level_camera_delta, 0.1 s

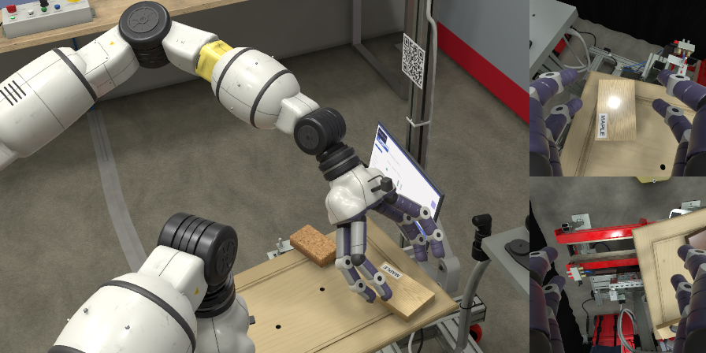R -142 986 667, 0 100 0, -23 0 97, 202, tips 29 -117 235, 29 116 235, -29 116 235, -29 -116 235. L 203 1067 998, 45 71 -53, -76 -1 -65, 137, tips 29 82 235, 29 -81 235, -29 -81 235, -29 81 235. Camera 1180, -5 62 78, 100 8 0

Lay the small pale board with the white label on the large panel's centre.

R500500500500500500500i500500500m500500500r500500500 L500500501500500499501t500500500i500500500m500500500r500500500
